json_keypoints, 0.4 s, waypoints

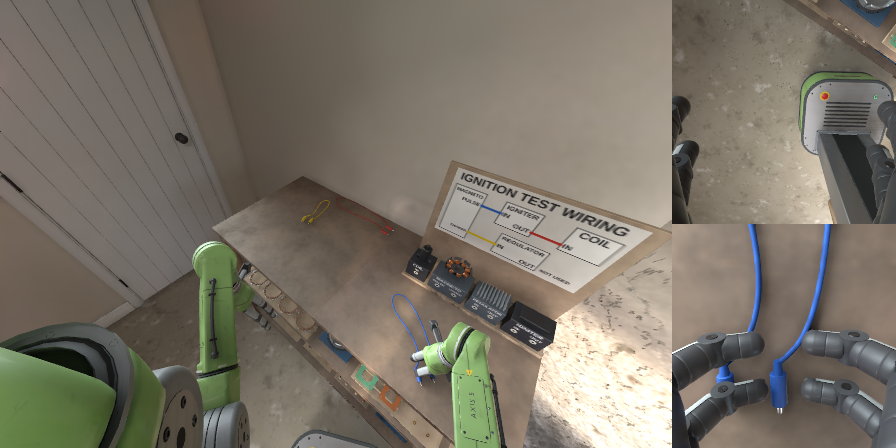R 387 -209 8, 13 5 -99, 35 -94 0, 23, tips 18 -19 130, 18 19 131, -18 19 131, -18 -19 131. L 366 335 137, 0 0 -100, 0 -100 0, 126, tips 18 74 147, 18 -74 147, -18 -74 147, -18 74 147. Base. Head 12 44. Camera 111 17 800, 71 15 -69, 20 -98 0
{"right": {"points": [370.8, -215.0, 127.2, 379.4, -189.1, 8.4, 394.3, -228.9, 8.4], "thumb": [18.4, -19.4, 130.3], "index": [18.4, 19.2, 130.6], "middle": [-18.4, 19.2, 130.6], "ring": [-18.4, -19.2, 130.5]}, "left": {"points": [366.2, 335.0, 257.3, 366.1, 262.1, 137.3, 366.2, 408.2, 137.4], "thumb": [18.4, 74.0, 146.6], "index": [18.4, -74.1, 146.5], "middle": [-18.4, -74.1, 146.5], "ring": [-18.4, 74.1, 146.5]}, "base": [0.0, 0.0, 0.000], "head": [0.204, 0.762]}

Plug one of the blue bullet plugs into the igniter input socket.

{"right": {"points": [373.4, -221.6, 115.8, 382.6, -198.7, -3.0, 395.3, -232.6, -3.0], "thumb": [18.4, -18.5, 130.4], "index": [18.4, 18.2, 131.2], "middle": [-18.4, 18.2, 131.2], "ring": [-18.4, -18.1, 131.1]}, "left": {"points": [367.0, 335.3, 256.8, 366.8, 262.5, 136.7, 366.9, 408.6, 136.9]}, "base": [0.2, -0.1, 0.000]}
